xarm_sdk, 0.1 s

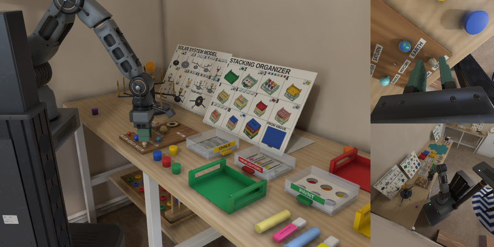R 21 -397 814, 0 0 -100, -100 5 0, 26. Base. Camera -1048 -607 1285, 93 6 -37, 5 -100 -2
arm.set_servo_cartesian([21.4, -397.0, 813.6, 179.8, 0.1, -92.6])
arm.set_gripper_position(240)
base.move(0.0, 0.0, 0.0)

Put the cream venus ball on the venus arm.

arm.set_servo_cartesian([21.4, -397.0, 807.5, 179.8, 0.1, -92.6])
